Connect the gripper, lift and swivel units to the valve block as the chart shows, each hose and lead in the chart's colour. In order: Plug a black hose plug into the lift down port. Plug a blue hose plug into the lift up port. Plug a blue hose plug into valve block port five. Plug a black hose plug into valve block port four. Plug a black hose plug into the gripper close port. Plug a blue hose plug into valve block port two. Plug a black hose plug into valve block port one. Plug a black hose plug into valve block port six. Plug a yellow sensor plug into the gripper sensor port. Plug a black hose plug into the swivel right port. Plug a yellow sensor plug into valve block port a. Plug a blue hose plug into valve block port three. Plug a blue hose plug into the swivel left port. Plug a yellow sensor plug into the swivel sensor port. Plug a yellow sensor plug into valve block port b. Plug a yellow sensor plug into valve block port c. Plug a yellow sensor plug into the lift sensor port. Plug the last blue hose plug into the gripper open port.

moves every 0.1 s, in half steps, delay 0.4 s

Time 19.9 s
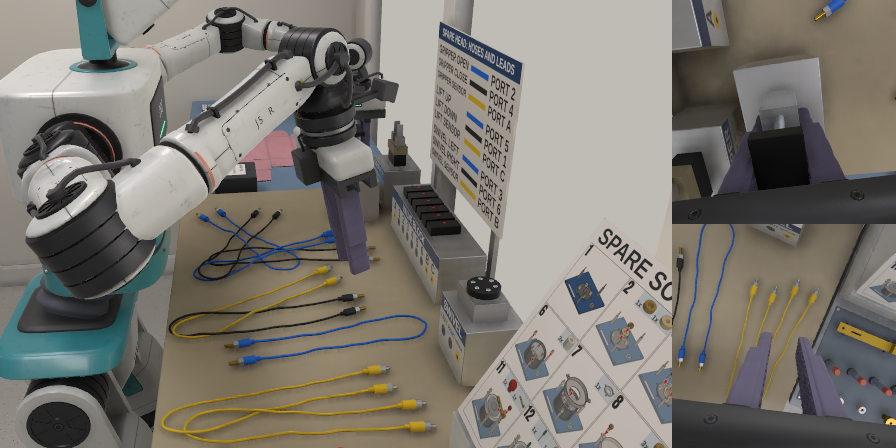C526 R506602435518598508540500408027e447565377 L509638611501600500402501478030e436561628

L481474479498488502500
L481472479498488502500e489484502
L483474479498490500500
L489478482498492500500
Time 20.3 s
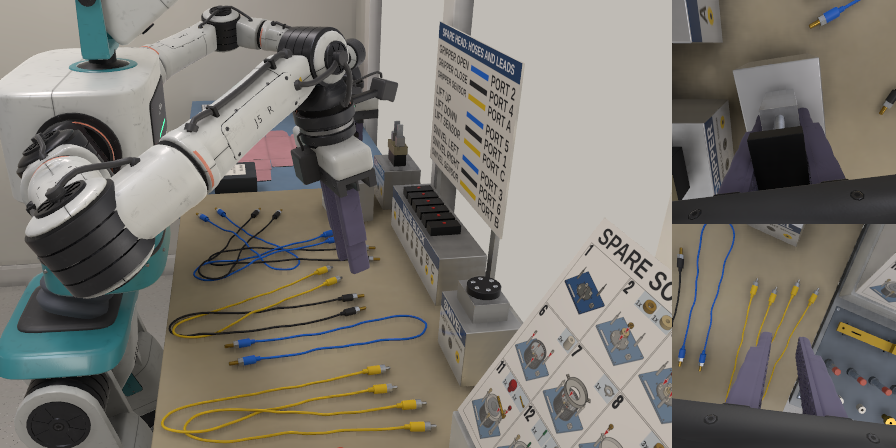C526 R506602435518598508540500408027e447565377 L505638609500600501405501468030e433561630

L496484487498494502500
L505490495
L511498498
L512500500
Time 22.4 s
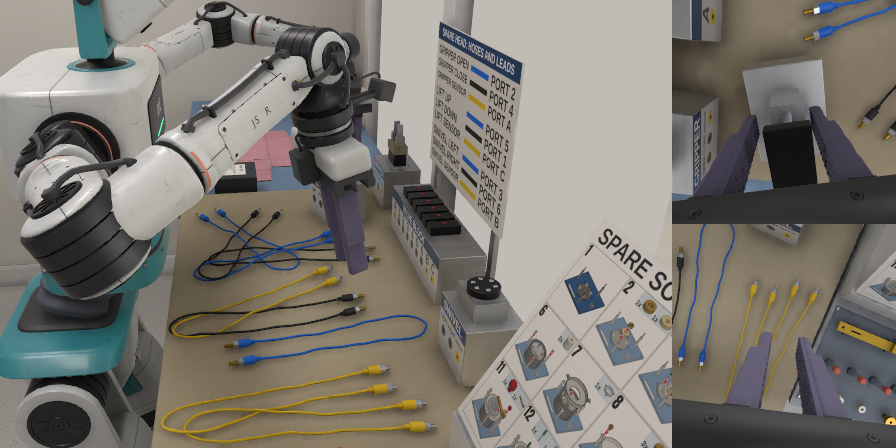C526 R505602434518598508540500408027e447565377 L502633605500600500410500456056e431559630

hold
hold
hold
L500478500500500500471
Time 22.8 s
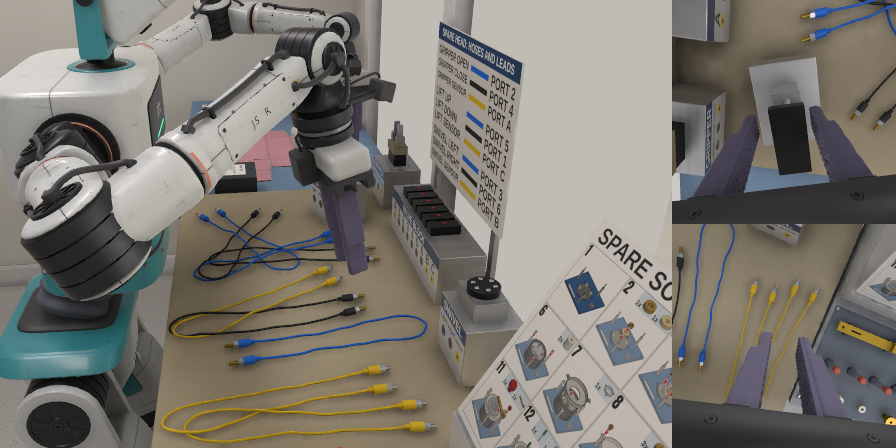C526 R505602434518598508540500408027e447565377 L502623605500600500410500456056e431555629

L498452500500498500500
L492436499500490500500
L486436500500480500500
L478452500500472500500
L474472500500466500500e474486508
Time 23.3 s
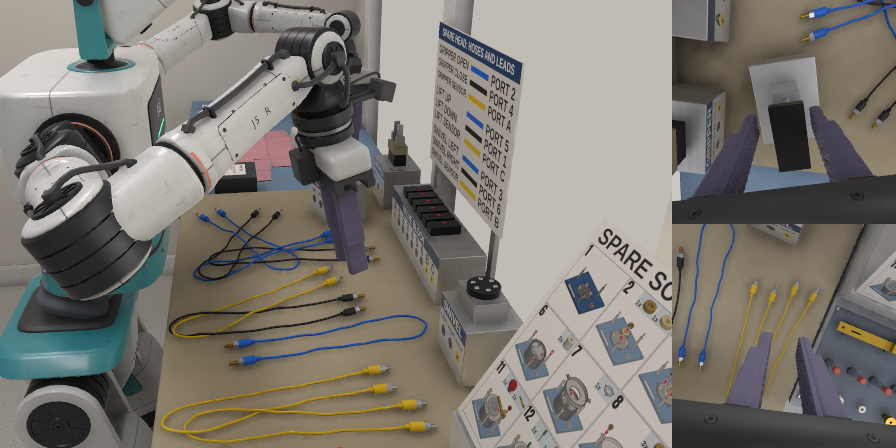C526 R505602434518598508540500408027e447565377 L502621605500600500410500456056e431554629

L472484497498462500500e474490510
L472490497498462500500e476496510
L472496499500462500500e476500510
L472498499500462500500e476500510
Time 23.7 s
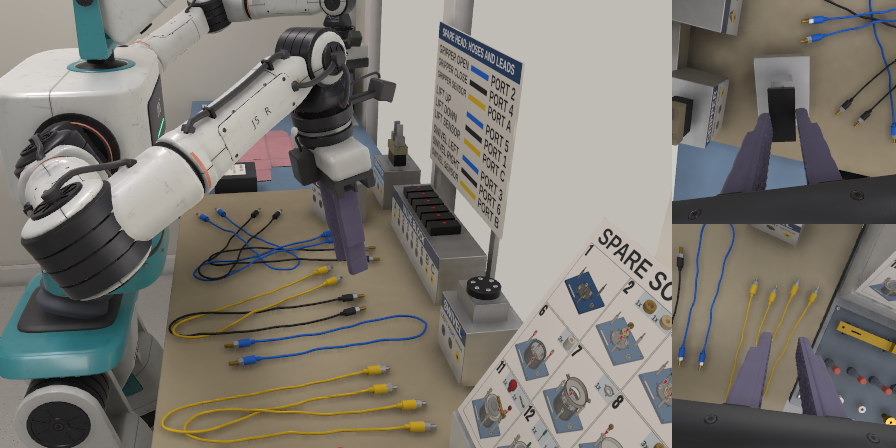C526 R505602434518598508540500408027e447565377 L498608605501600500419500441027e426550630

L474498500500462500500
L472498499498464500500
L472500499498464498500
L472500499500462500500
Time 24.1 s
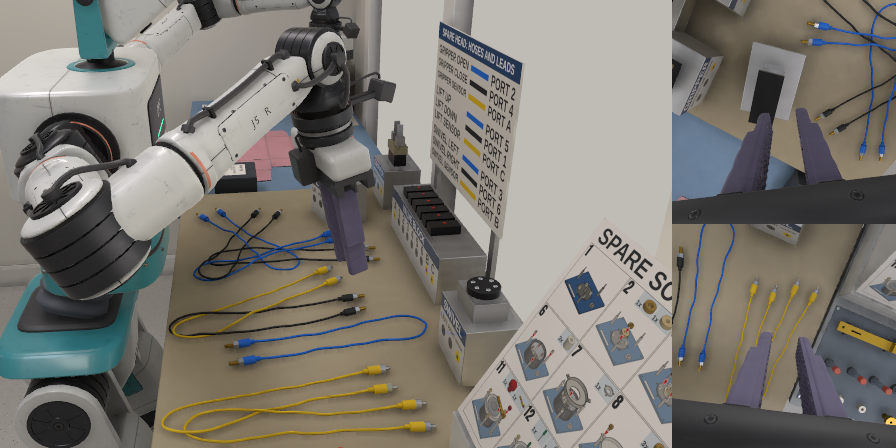C526 R505602434518598508540500408027e447565377 L492606605502600500440501420027e421549632

L472500499500462500500
L472500497498462500500
L472500497498462500500
L472500499500462500500e477500506
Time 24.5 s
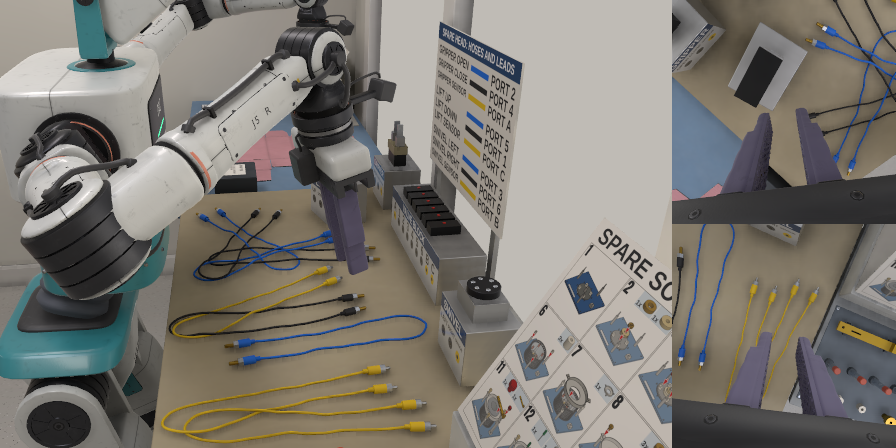C526 R505602434518598508540500408027e447565377 L487606605503600499461501408027e416550634

L474500500500464500500
L474500500498464500500
L472500499500462500500
L472500499500462500500
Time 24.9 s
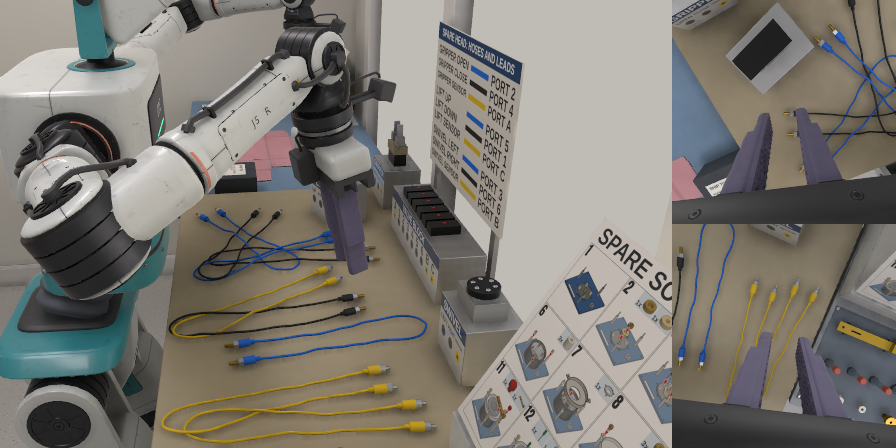C526 R505602434518598508540500408027e447565377 L481606604504600500490500401027e411552636

L472500497500462500500
L472500497500462498500
L472500499502464498500
L472500499502464500500
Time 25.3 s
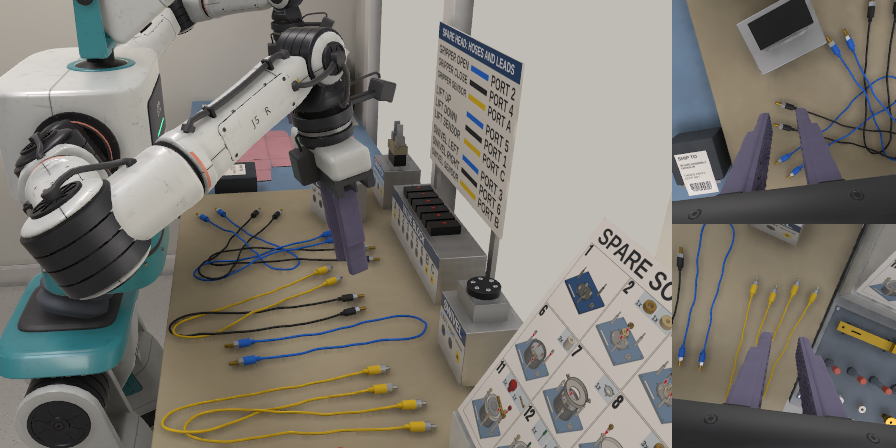C526 R505602434518598508540500408027e447565377 L474606604504600501518500402027e406553638

L474500500500462500500
L474500500500462500500e481504503
L472500499500462500500
L472502497500462500500
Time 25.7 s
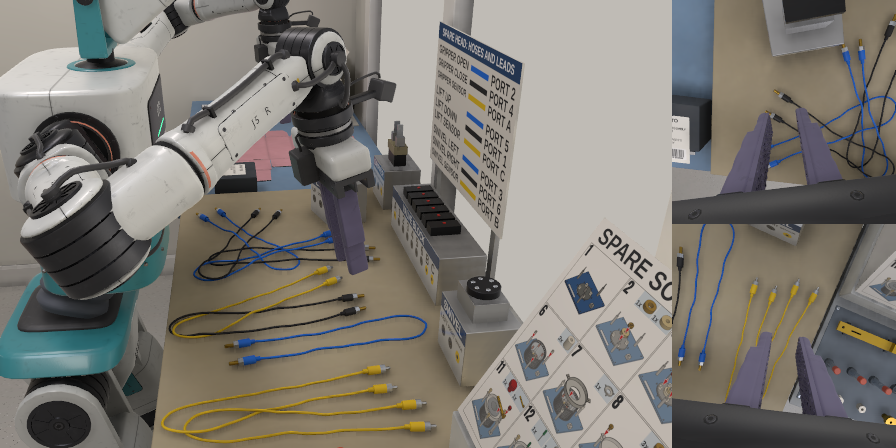C526 R505602434518598508540500408027e447565377 L468606604505600503545501411027e402556639

L472506497500462500500
L472508499500464500500
L472512499500464500500
L474518500500466500500
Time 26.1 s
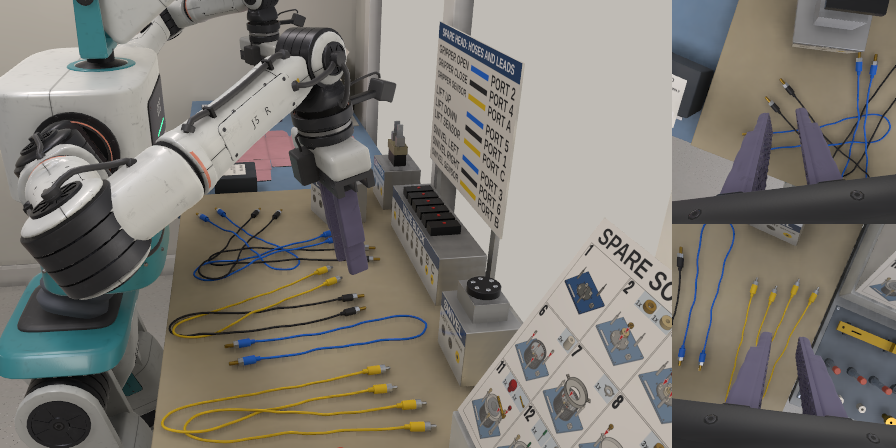C526 R505602434518598508540500408027e447565377 L462606604504600505569501428027e398557640

L478522500502470500500
L482528499502476500500
L484540499500480500500
L486552500500482500500
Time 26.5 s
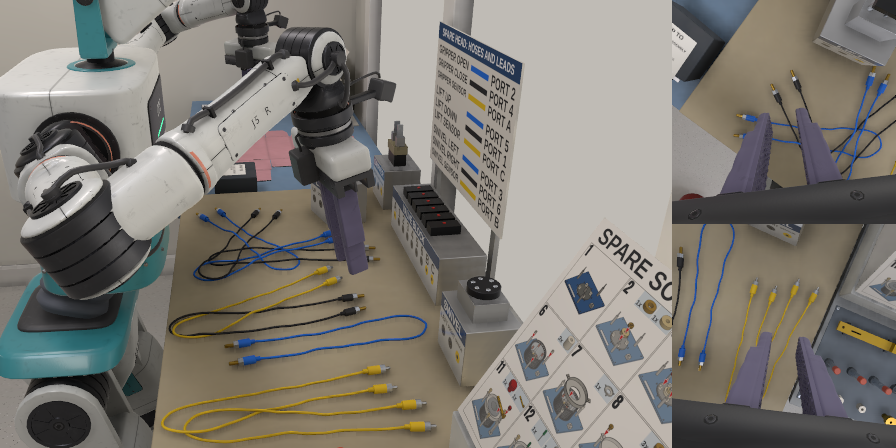C526 R505602434518598508540500408027e447565377 L456608604503600506587500450027e395561641

L492562499500488500500
L498566500
L500566500
L500566500
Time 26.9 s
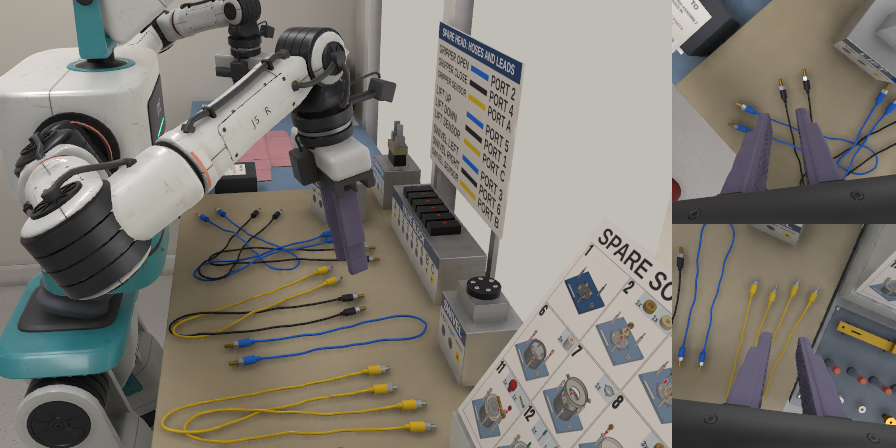C526 R505602434518598508540500408027e447565377 L452614603502600508595500468027e392566642

L500566500
L500566500
L500566500
L500564500
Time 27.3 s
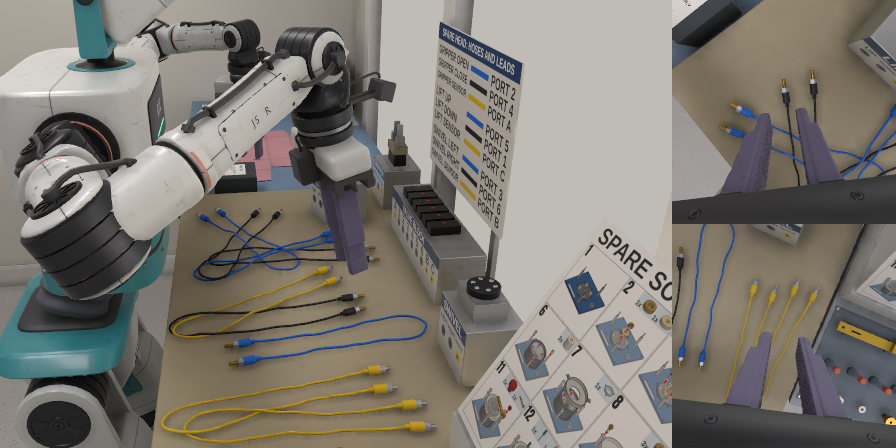C526 R505602434518598508540500408027e447565377 L451630603502600508596501473027e389572642

L500556500
L500544500
L500526500
hold
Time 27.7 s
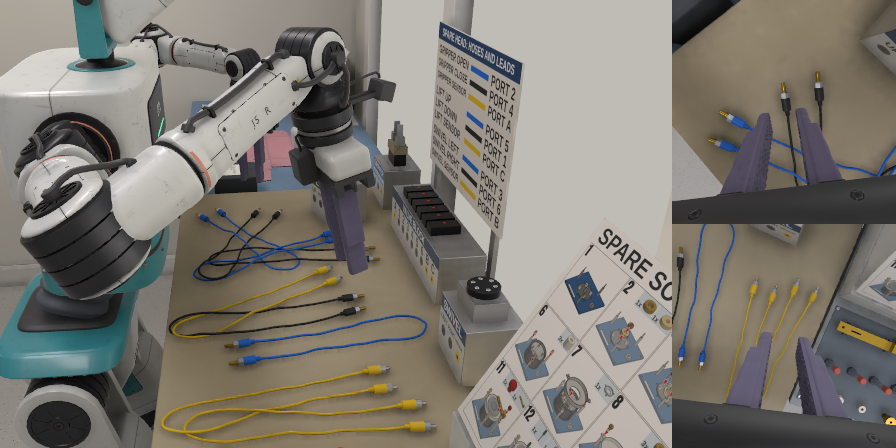C526 R505602434518598508540500408027e447565377 L451643603502600508596501473027e389574643

hold
hold
L500524498
L503548494
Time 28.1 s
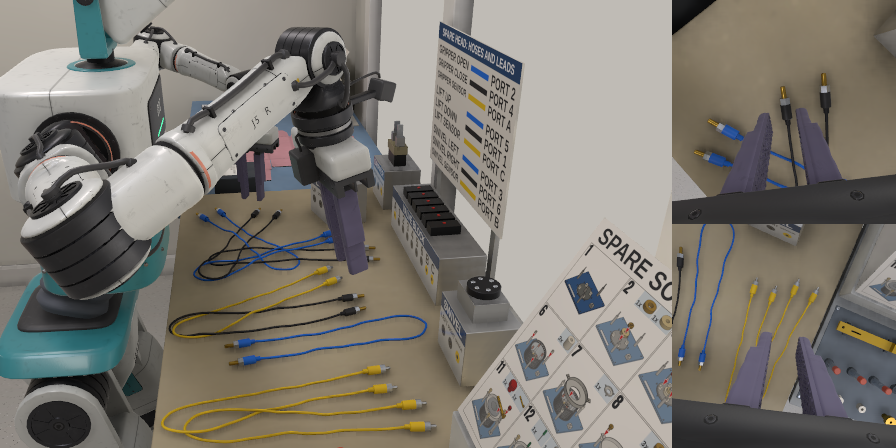C526 R505602434518598508540500408027e447565377 L451653603502600508596500473027e390575643

Re502500500 L503552496e514508500
L500542498500500498500
L498524500
hold
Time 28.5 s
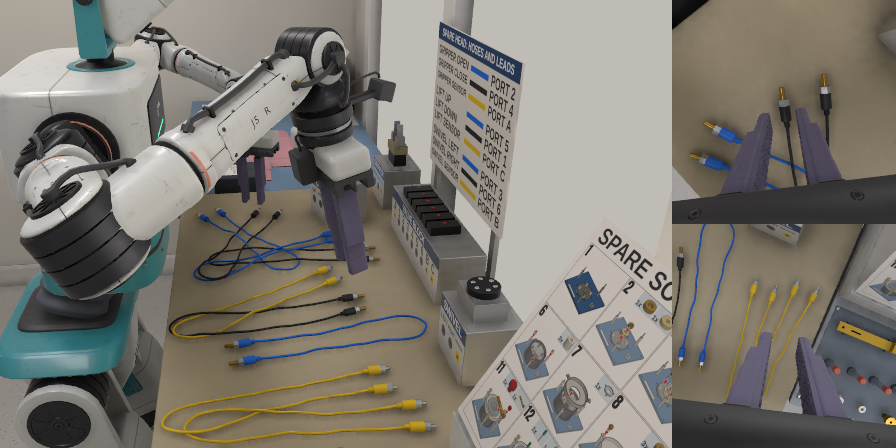C526 R505602434519598508540500408027e447565377 L451657603502600508596500473027e390575643

L502500500
L500500500500500500473
hold
hold
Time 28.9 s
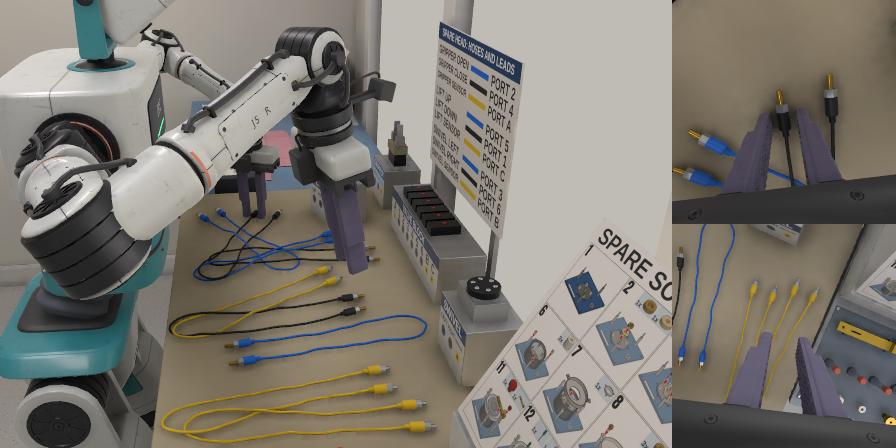C526 R505602434519598508540500408027e447565377 L451664603503600508596500473027e393576643

hold
hold
hold
hold
hold
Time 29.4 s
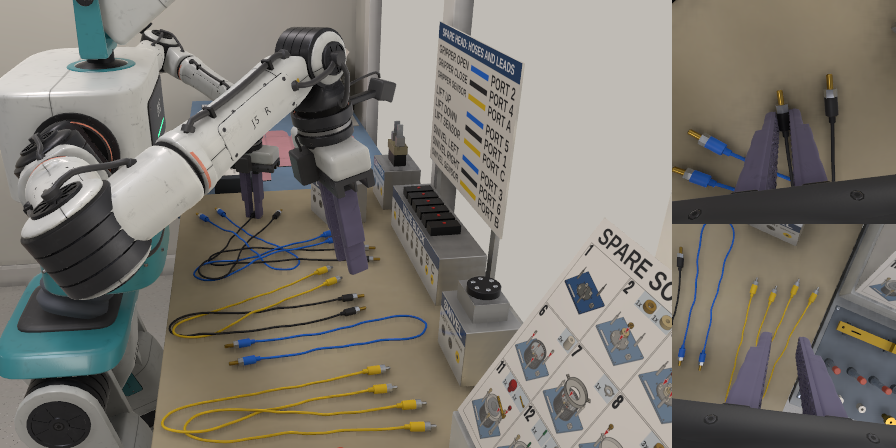C526 R505602434518598508540500408027e447565377 L451664603503600508596500473013e393576643

hold
L500478500
L502456498500502500500
L511442498500508500500
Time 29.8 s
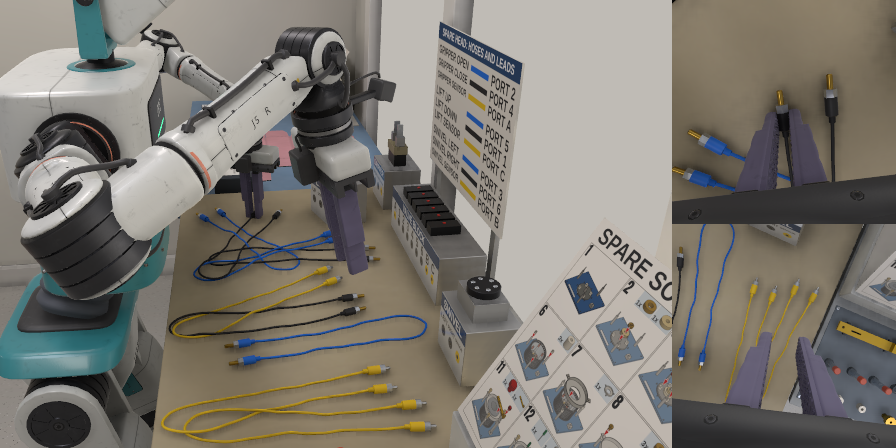C526 R505602434518598508540500408027e447565377 L451664603502600508596500473013e393576643

L521442495500518500500
L532458493500528502500
L540476490500532500500
L544488489500534500500
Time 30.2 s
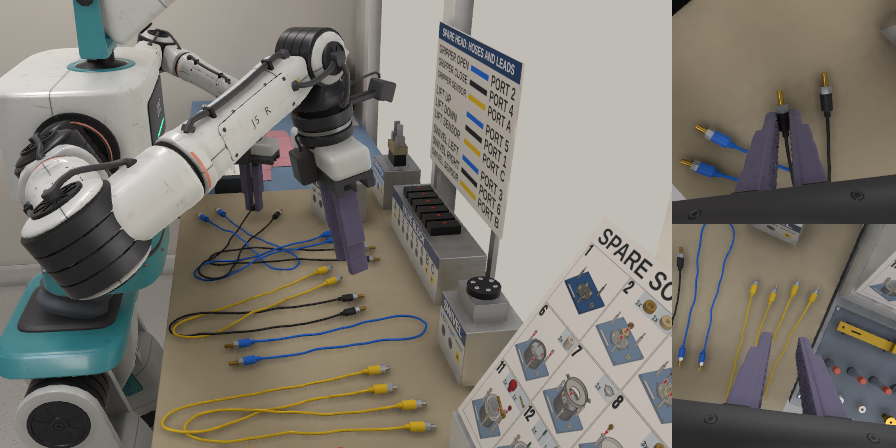C526 R505602434519598508540500408027e447565377 L451658603503600508596499472013e391576643

L542494489500536500500
L542498489500536498500
L544498489500536498500
L544498489500536500500
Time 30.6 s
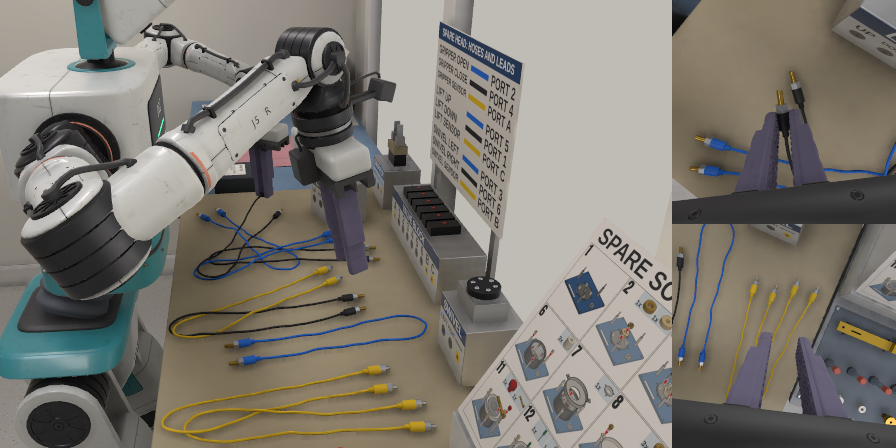C526 R505602434518598508540500408027e447565377 L459650601504600507588500452013e396573643

L542500489500536500500
L540502490500534498500
L540502490500532498500
L534510491500528498500
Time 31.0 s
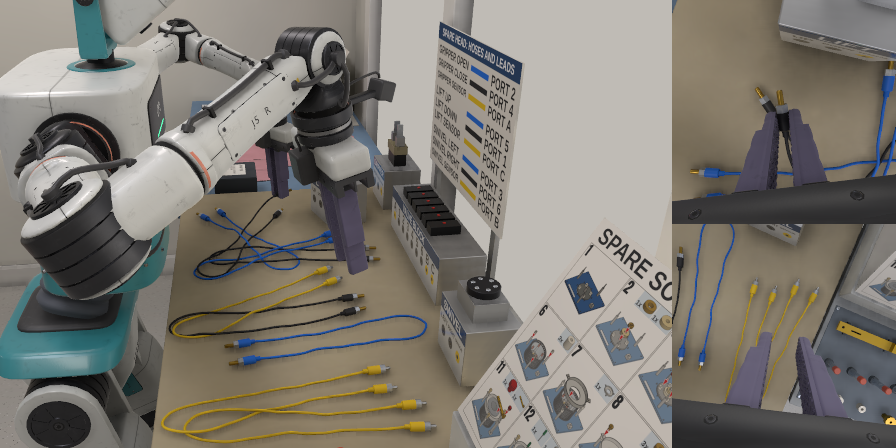C526 R505602434519598508540500408027e447565377 L468649598506600506571500430013e406570641

L525520494500522500500
L513528496500512500500
L506530499
L502520500
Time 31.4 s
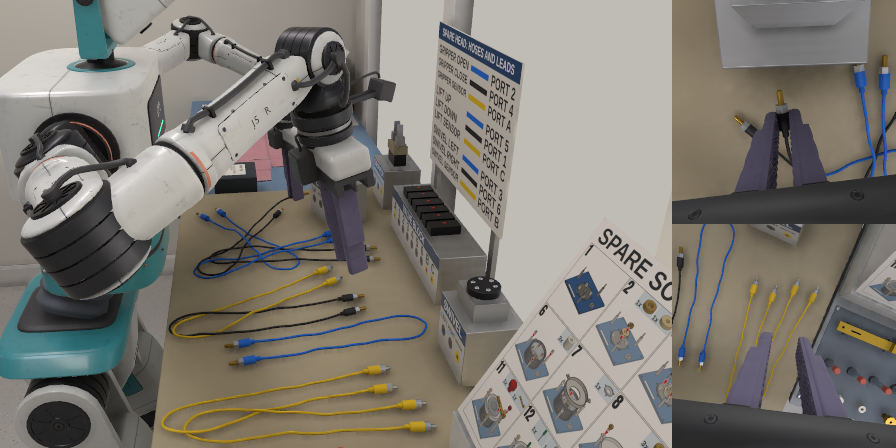C526 R505602434519598508540500408027e447565377 L477650596508600504551500414013e414568640

hold
hold
hold
hold
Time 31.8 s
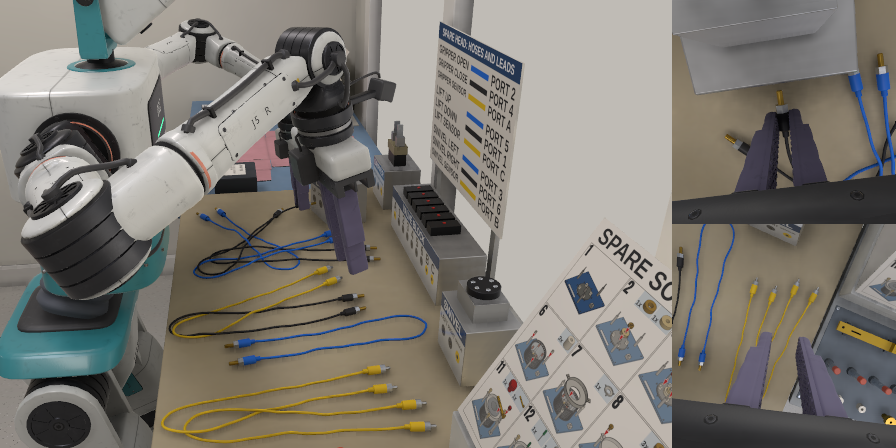C526 R505602434518598508540500408027e447565377 L480656596508600504544500410013e418569638

hold
L500500500500502500500
L502500500
L508500503
L513502504500500502500
L513502504
L512500504
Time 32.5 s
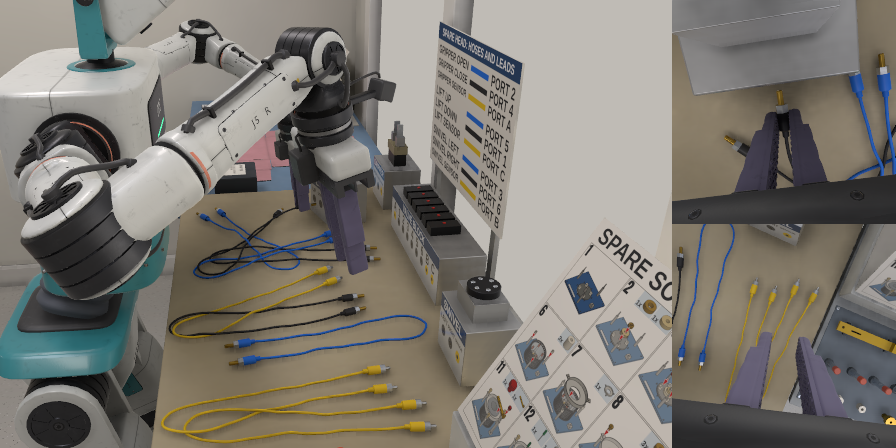C526 R505602434518598508540500408027e447565377 L480656595508600504544500410013e418570638

L509498506
L509500506
L508500503
hold
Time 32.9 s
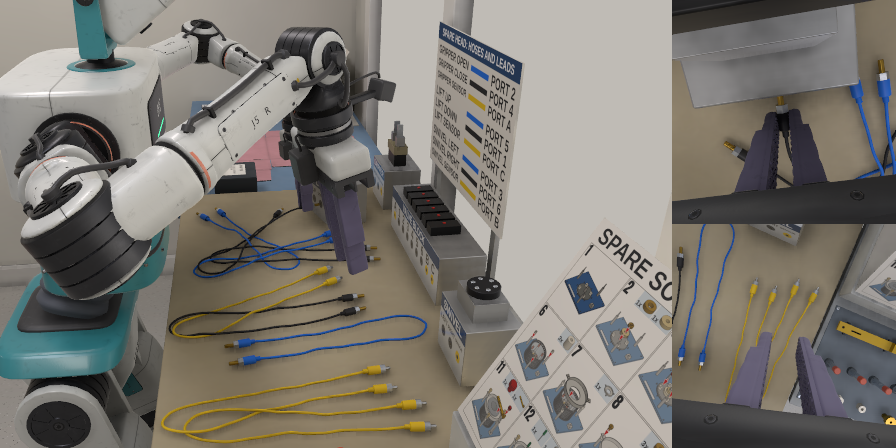C526 R505602434518598508540500408027e447565377 L482656596507600503544500410013e419570638

hold
hold
L510500504
L515500507501500496500
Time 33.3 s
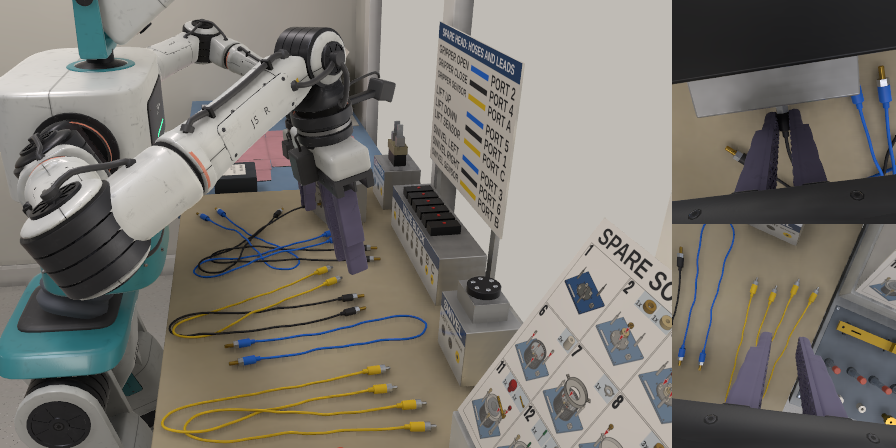C526 R505602434519598508540500408027e447565377 L483656597507600503544500410013e420570638

L521500510
L519500509503500496500
L523502510503500494500
L524502512
L526502512
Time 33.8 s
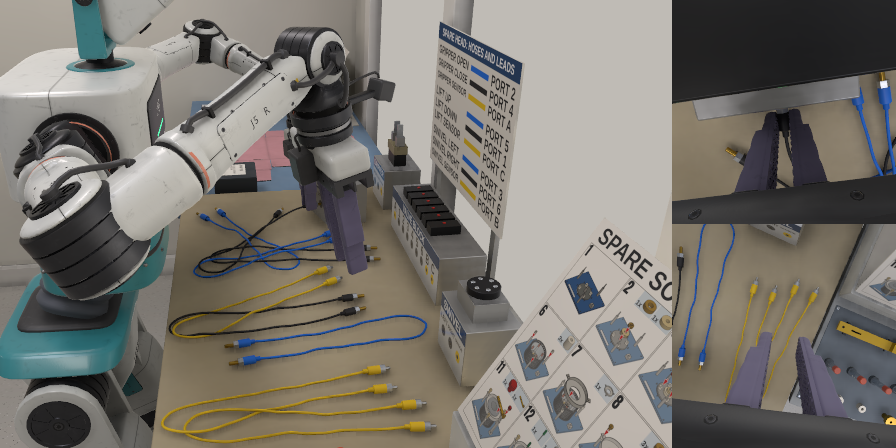C526 R505602434519598508540500408027e447565377 L484656597507600503544500410013e421570637

L521502510503500494500
L523502510
L521502510
L513500506501500496500
